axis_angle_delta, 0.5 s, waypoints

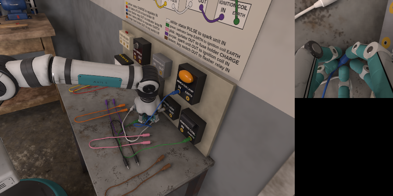R 659 -307 21, 29 22 -93, 53 -85 -4, 22, tips 0 -19 145, 18 -6 145, 11 15 146, -11 16 145, -17 -6 145. Base. Camera 216 -711 553, 59 55 -59, 71 -70 5

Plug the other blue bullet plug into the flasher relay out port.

position: 0.1 0.1 -0.6; rotation: 0.39 0.92 0.01 0.5; gripper: 2.6; thumb: 0.0 -0.1 0.1; index: 0.2 0.0 0.1; middle: 0.1 0.2 0.1; ring: -0.2 0.2 0.2; little: -0.3 -0.1 0.2
base: 0.0 0.0 0.0
